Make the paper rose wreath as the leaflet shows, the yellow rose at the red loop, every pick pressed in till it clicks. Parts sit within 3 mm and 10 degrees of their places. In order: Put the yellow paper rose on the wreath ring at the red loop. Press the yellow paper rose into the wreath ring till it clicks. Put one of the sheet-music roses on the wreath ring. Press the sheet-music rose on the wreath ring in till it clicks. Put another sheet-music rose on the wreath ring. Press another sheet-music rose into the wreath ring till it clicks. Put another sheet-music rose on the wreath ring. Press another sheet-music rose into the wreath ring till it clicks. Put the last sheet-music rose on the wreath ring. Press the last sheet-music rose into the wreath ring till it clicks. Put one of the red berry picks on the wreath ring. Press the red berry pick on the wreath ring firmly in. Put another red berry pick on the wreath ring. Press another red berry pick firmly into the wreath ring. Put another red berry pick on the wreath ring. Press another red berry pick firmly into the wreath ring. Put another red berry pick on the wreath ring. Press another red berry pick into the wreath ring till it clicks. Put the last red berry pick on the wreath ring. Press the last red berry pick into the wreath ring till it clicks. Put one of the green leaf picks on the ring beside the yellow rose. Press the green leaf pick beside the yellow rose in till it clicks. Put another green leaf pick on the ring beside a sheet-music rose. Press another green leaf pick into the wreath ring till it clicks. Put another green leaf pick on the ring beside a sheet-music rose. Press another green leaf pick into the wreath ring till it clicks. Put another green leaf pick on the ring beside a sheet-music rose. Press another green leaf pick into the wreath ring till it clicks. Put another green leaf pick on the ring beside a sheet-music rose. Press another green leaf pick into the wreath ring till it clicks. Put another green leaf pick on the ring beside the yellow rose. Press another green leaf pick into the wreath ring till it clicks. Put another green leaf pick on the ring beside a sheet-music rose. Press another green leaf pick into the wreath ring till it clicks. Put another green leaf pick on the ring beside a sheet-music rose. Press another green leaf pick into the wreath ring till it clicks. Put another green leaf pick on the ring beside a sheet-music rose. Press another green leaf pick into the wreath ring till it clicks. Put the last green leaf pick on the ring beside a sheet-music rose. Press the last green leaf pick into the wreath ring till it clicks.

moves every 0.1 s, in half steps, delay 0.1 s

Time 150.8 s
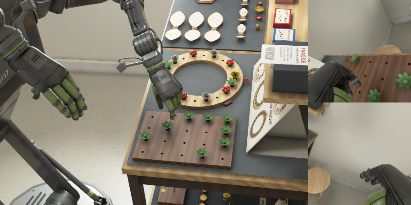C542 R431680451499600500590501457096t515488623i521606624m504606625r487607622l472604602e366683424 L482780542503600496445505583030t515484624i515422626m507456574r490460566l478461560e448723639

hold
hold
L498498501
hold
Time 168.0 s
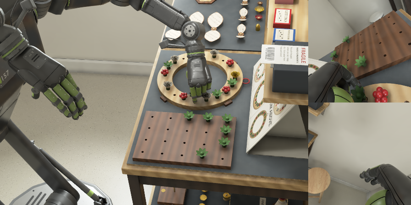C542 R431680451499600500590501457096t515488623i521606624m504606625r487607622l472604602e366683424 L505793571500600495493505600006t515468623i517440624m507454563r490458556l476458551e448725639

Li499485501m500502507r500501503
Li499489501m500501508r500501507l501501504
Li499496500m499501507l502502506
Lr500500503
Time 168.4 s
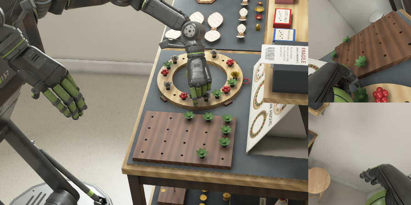C542 R431680451499600500590501457096t515488623i521606624m504606625r487607622l472604602e366683424 L505793571500600495493505600028t515483624i516423625m507456569r490460560l477459554e448725639

Lr500500502l501501503
Lm500500501r500500502l500500502
hold
L497488500r500500502
L497478500
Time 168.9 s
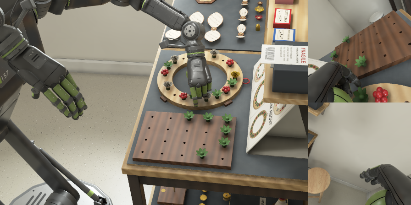C542 R431680451499600500590501457096t515488623i521606624m504606625r487607622l472604602e366683424 L505793571500600495493505600030t515484624i515422625m506457574r490460565l478461559e448725639

L498470501
L497470507
L495480528
L495492545
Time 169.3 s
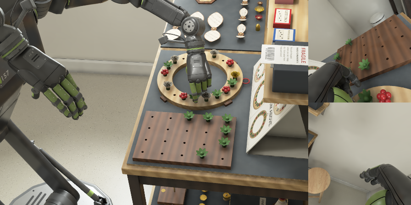C542 R431680451499600500590501457096t515488623i521606624m504606625r487607622l472604602e366683424 L505788571501600495493505600030t515484624i515422625m506457574r491460566l478461560e447723640

L495502538
L497506519
L498510504
L497510500
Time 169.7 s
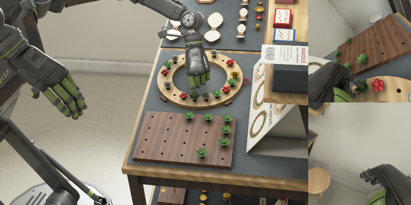C542 R430680452499600500590500457096t515488623i521606624m504606625r487607622l472604602e366683424 L505788579501600495493505600030t515484624i515422625m506457574r491460566l478461560e445722644

L497506500
hold
hold
hold
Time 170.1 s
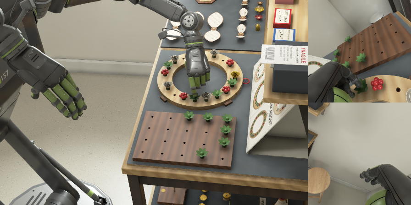C542 R430680451499600500590500457096t515488623i521606624m504606625r487607622l472604602e366683424 L505789579501600494493506600029t515484624i515423625m506457574r491460566l478461560e445723644

L497484500i500498501
L501464494502494499500
L519454472500484500500
L535460449500474500500i500501499
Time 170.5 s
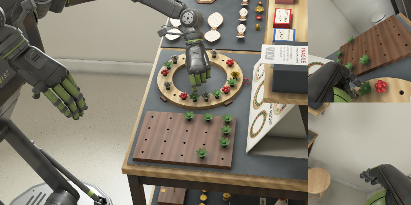C542 R431680451499600500590501457096t515488623i521606624m504606625r487607622l472604602e366683424 L506784578501600495490505599030t515484624i515421626m506457574r491460566l478461560e444722645

L547474431500470500500e536494453
L551488423500470500500
L553496422502470499500
L551498423502468499500
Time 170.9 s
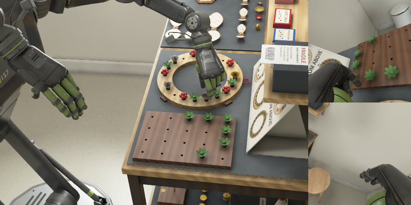C542 R431680451499600500590501457096t515488623i521606624m504606625r487607622l472604602e366683424 L516780563501600495468505595030t515484624i515422625m506457574r491460566l478461560e451721636

L551496426500468497500
L547496431500472497500
L536498446499478498500
L524498464499486498500
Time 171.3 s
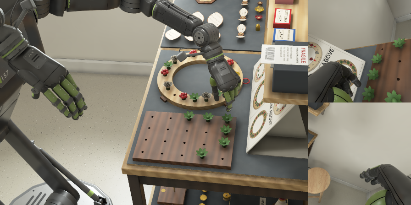C542 R431680451499600500590501457096t515488623i521606624m504606625r487607622l472604602e366683424 L527780547502600495449505586030t515484624i515422625m506457574r491460566l478461560e458722620

L511498485500492497500
hold
hold
hold
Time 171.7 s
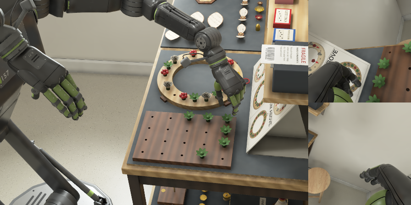C542 R430680451499600500590501457096t515488623i521606624m504606625r487607622l472604602e366683424 L530780544503600495444506583030t515484624i515422625m506457574r491460566l478461560e459722615

hold
L498500501
hold
hold
hold
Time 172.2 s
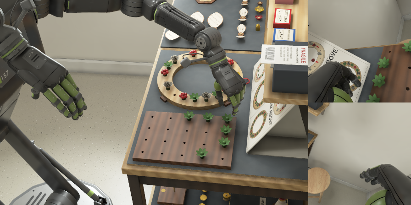C542 R430680451499600500590501457096t515488623i521606624m504606625r487607622l472604602e366683424 L530780544503600496444506583030t515484624i515422625m506457574r491460566l478461560e459722615

L497516502
L497536502
L496546501e500516486
L496546501
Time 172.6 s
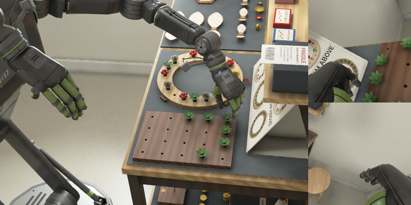C542 R430680451499600500590501457096t515488623i521606624m504606625r487607622l472604602e366683424 L530786544503600495444506583030t515484624i515422625m506457574r491460566l478461560e459724614

L498536501500500500500
L498524501
L497512500
hold
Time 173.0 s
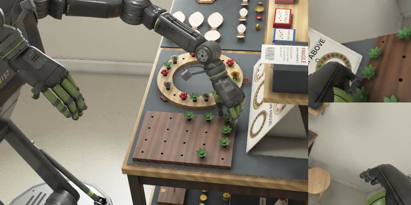C542 R431680451499600500590501457096t515488623i521606624m504606625r487607622l472604602e366683424 L530793544503600496444505583030t515484624i515422625m506457574r491460566l478461560e459727612

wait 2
Lt500488500i500511500
hold
Lt500488500i500511500
Lt500489500i501511500
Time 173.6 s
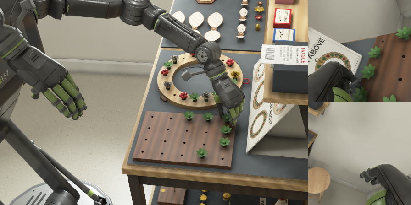C542 R430680451499600500590501457096t515488623i521606624m504606625r487607622l472604602e366683424 L530793544503600496444505583019t515477624i515429625m506457574r491460566l478461560e459727612

Lt500498500i500502500r500500499
Lt501493498i501507498m500500498r500500497l501500498
Lt501491497i501509497m500500497
Lr500500497l501500497
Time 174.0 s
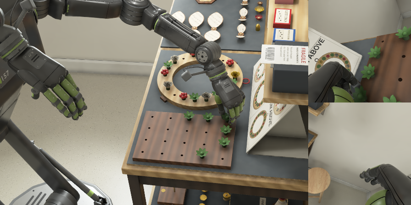C542 R430680451499600500590501457096t515488623i521606624m504606625r487607622l472604602e366683424 L530794544503600496444505583006t516468624i516438624m506457573r491460565l478461559e459727612

L497488502m500500497r499500497
L497472502i500505499m500500497l501500497
L496450508r499500497l501499498
L491430518m500500497r500500497l500500498
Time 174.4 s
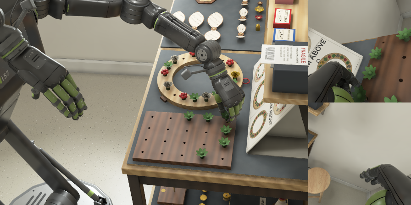C542 R431680451499600500590501457096t515488623i521606624m504606625r487607622l472604602e366683424 L530791544503600496444505583003t516466623i516441624m507457570r490460562l479461556e459726613

L484436543m500500497l500500498
L471464571t500494499m500500497r500499497l500500498
L464488591
L463496597i501506499m500500497l500499498
